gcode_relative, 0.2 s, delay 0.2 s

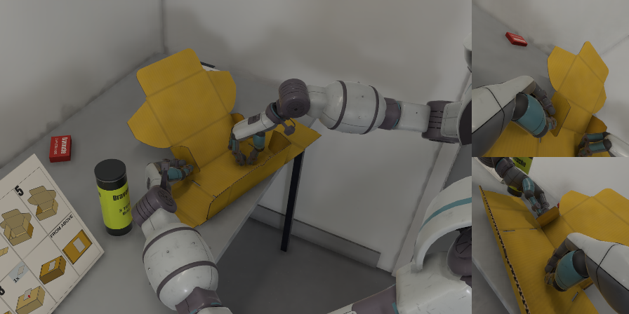R 680 -299 823, 0 0 -100, 94 34 0, 1, tips 22 48 153, 30 70 155, 6 69 154. L 794 -136 863, -23 -93 -30, -96 16 24, 6, tips 21 -46 152, 30 -73 154, 6 -72 154. Base. Camera 205 752 1810, 33 -69 -65, -88 -47 4

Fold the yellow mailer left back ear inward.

T1 G91 G1 X0.0 Y0.0 Z0.0 A0.0 B0.0 C0.0 S16.3
T2 G91 G1 X4.3 Y-0.4 Z-0.7 A-0.4 B0.2 C0.4 S41.2
T2 M100 (thumb) -0.2 8.0 0.2
T2 M100 (index) 0.0 -9.9 0.0
T2 M100 (middle) -0.1 -6.8 0.2
